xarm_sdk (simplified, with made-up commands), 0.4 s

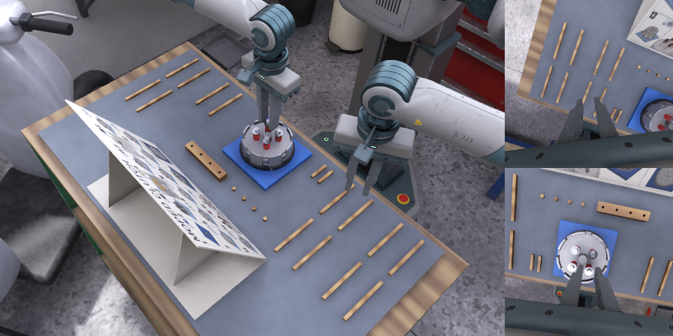R 469 10 110, 0 0 -100, 4 -100 0, 24. L 488 288 160, 0 0 -100, 50 -87 0, 24. Camera 976 531 909, -39 -45 -81, -75 66 -1
right.set_servo_cartesian([468.8, 9.8, 110.1, -179.9, 0.0, 2.5])
right.set_gripper_position(160)
left.set_servo_cartesian([487.7, 288.0, 160.5, -180.0, -0.1, 30.0])
left.set_gripper_position(157)

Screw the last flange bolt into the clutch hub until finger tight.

right.set_servo_cartesian([469.2, 9.0, 103.9, -179.8, 0.2, 63.6])
left.set_servo_cartesian([487.7, 288.2, 160.4, -180.0, 0.0, 30.0])
